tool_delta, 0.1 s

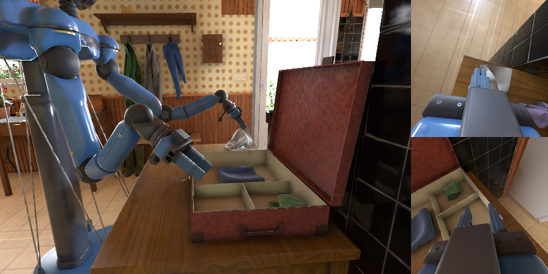R -13 223 541, 76 57 -31, -38 0 -93, 40. L 218 268 1304, 60 79 10, 17 0 -99, 2. Base. Camera 388, -1 24 97, 100 2 0

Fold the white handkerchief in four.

R499500500 L510500488500500500498 B500500500
